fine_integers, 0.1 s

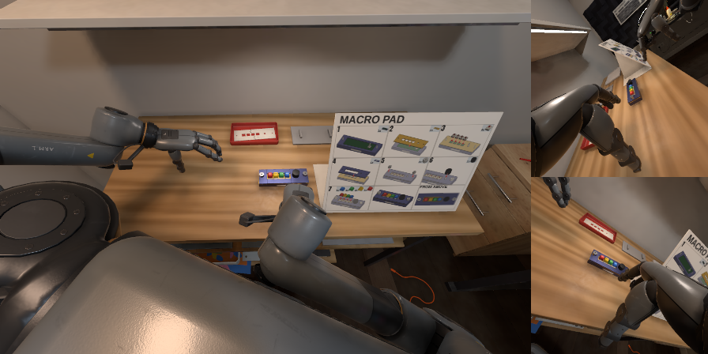R 339 51 114, 0 0 -100, 99 14 0, 70, tips 17 -13 122, 29 104 124, 6 44 75, -13 40 67. L 391 347 119, 15 -21 -97, -57 78 -26, 96, tips 17 13 122, 29 -106 124, 6 -107 125, -18 -106 121. Head 22 56. Camera 116 27 597, 52 21 -83, 37 -93 0
33879,5148,11392,-20551,-23742,28,7005,1666,-1272,12175,2881,10364,12431,560,4402,7498,-1311,4032,6680,39114,34663,11930,-9413,28885,-3765,9600,1737,1316,12181,2904,-10582,12355,560,-10704,12467,-1794,-10645,12104,3824,9779

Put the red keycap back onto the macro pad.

done
